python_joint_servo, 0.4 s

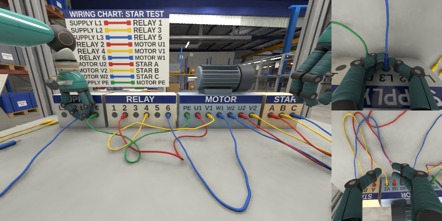R joints 82 92 -53 122 93 -84 -37, 440 -311 149, 23 0 -97, 1 100 0, 22, tips 0 -20 146, 12 19 147, -12 19 147. L joints 89 62 -66 74 88 -85 -61, 601 302 60, 8 -1 -100, 4 100 0, 5, tips 0 12 144, 12 -10 146, -12 -12 146. Torso joints 451. Base. Head 0 15. Camera 197 0 184, 97 0 -25, 0 -100 0
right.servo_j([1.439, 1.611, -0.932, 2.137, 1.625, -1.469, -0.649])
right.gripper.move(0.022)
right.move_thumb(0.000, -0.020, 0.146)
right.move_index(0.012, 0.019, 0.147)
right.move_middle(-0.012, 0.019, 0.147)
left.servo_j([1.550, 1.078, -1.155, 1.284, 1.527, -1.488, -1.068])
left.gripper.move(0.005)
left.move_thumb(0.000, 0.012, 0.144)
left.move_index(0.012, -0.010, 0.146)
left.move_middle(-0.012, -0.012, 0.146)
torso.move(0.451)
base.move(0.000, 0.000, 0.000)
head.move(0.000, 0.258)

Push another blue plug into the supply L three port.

right.servo_j([1.437, 1.609, -0.933, 2.135, 1.624, -1.468, -0.650])
right.move_thumb(0.000, -0.021, 0.145)
left.servo_j([1.557, 1.097, -1.176, 1.315, 1.535, -1.466, -1.050])
left.gripper.move(0.000)
left.move_thumb(0.000, -0.006, 0.136)
left.move_index(0.012, 0.004, 0.140)
left.move_middle(-0.012, 0.003, 0.140)
